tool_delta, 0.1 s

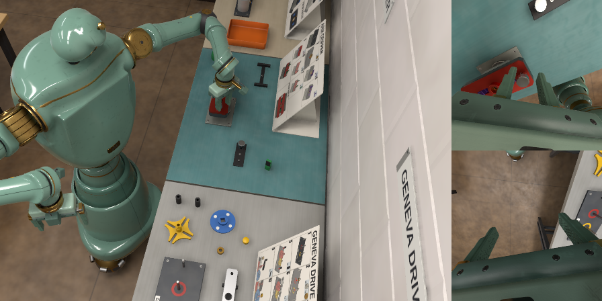R -410 1129 536, 0 100 0, 98 0 18, 110. L 40 1251 1097, 0 100 0, -75 0 -67, 37. Base. Camera 1407, 3 82 58, 100 -4 0

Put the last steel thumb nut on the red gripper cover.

R500500500 L525500508500500463505 B500500500
